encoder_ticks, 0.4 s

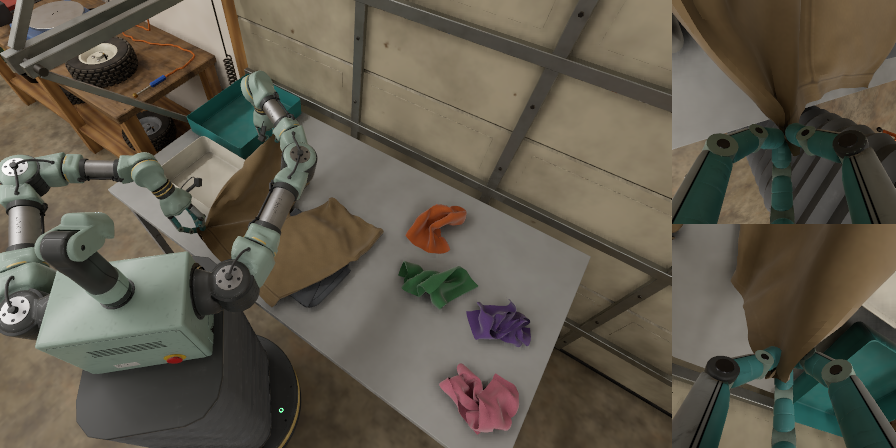R joints 95 34 -79 59 -142 120 117, 658 -328 1037, 16 -8 -98, 70 72 6, 3, tips 0 -10 147, 6 5 148, -10 5 148. L joints 101 17 -102 109 -82 68 -47, 363 -66 973, -28 -36 -89, -30 -85 44, 1, tips 0 10 145, 5 -6 142, -5 -6 143. Torso joints 348. Base. Camera -349 -391 1959, 55 -8 -83, -16 -99 0
3134,2436,1145,2723,429,3417,3381,3,0,-10,147,6,5,148,-10,5,148,3203,2239,888,3284,1115,2819,1508,1,0,10,145,5,-6,142,-5,-6,143,348,0,0,2048

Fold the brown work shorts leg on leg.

3174,2493,1120,2743,466,3488,3314,3,0,4,140,-13,-7,135,9,-5,136,3268,2170,869,3302,1090,2837,1538,0,0,0,140,-2,1,137,2,1,137,347,0,0,2048
